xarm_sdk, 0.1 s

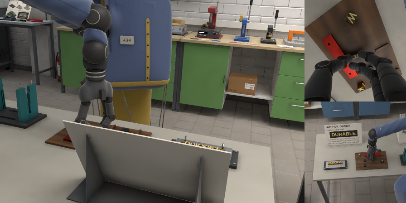R 689 -249 917, 0 0 -100, -40 92 0, 2, tips 0 -20 176, 15 17 180, -15 -7 163. Base. Camera 1599 -323 1358, -90 26 -35, 26 97 4
arm.set_servo_cartesian([688.7, -249.1, 917.1, 179.9, 0.2, -156.7])
arm.set_gripper_position(13)
arm.move_thumb(0.0, -20.1, 176.4)
arm.move_index(15.2, 16.8, 179.7)
arm.move_middle(-15.2, -7.2, 163.5)
base.move(0.0, 0.0, 0.0)

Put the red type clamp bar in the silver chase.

arm.set_servo_cartesian([688.9, -249.2, 917.0, 179.8, 0.3, -156.7])
arm.set_gripper_position(0)
arm.move_thumb(0.0, -18.4, 174.7)
arm.move_index(15.2, 10.8, 177.8)
arm.move_middle(-15.2, -7.7, 164.0)
base.move(0.0, -0.1, 0.0)
